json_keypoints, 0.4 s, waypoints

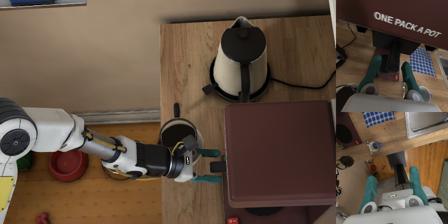R 465 9 454, 0 0 -100, 0 -100 0, 72. L 525 382 249, 89 0 -46, 0 -100 0, 44. Camera 504 64 1439, -6 36 -93, 100 -2 -8
{"right": {"points": [465.1, 8.8, 574.4, 464.9, 54.6, 454.4, 464.9, -37.4, 454.5]}, "left": {"points": [417.9, 381.3, 303.8, 524.7, 349.5, 249.0, 524.6, 413.8, 249.1]}}

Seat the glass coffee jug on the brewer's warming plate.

{"right": {"points": [465.0, 8.6, 574.5, 464.9, 54.5, 454.4, 464.9, -37.5, 454.5]}, "left": {"points": [328.7, 404.0, 303.0, 437.7, 371.8, 252.9, 437.6, 436.2, 252.8]}}
